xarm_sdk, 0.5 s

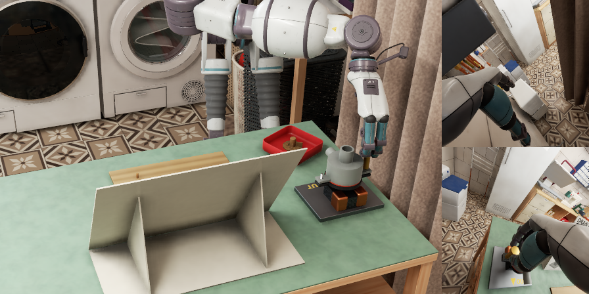R 848 157 142, 0 0 -100, 99 -11 0, 17, tips 19 40 152, 33 79 154, 8 77 153. L 571 776 198, 0 0 -100, -100 0 0, 119, tips 21 13 152, 30 -130 154, 6 -130 154. Camera 2231 -367 1035, -84 11 -53, 11 99 2
right.set_servo_cartesian([848.3, 157.0, 141.8, -179.9, 0.3, 83.4])
right.set_gripper_position(122)
right.move_thumb(19.2, 40.3, 152.3)
right.move_index(33.5, 78.8, 154.3)
right.move_middle(8.5, 76.7, 152.8)
left.set_servo_cartesian([571.5, 776.2, 198.2, -180.0, -0.1, -90.0])
left.set_gripper_position(850)
left.move_thumb(21.4, 13.5, 151.9)
left.move_index(30.0, -129.6, 153.6)
left.move_middle(5.8, -130.1, 154.5)

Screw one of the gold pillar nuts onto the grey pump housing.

right.set_servo_cartesian([850.1, 156.5, 144.6, -179.9, -0.1, 132.3])
right.set_gripper_position(152)
right.move_thumb(19.1, 37.9, 151.6)
right.move_index(33.6, 81.6, 154.1)
right.move_middle(8.4, 79.0, 153.0)
left.set_servo_cartesian([571.5, 776.0, 198.6, -180.0, 0.0, -90.0])
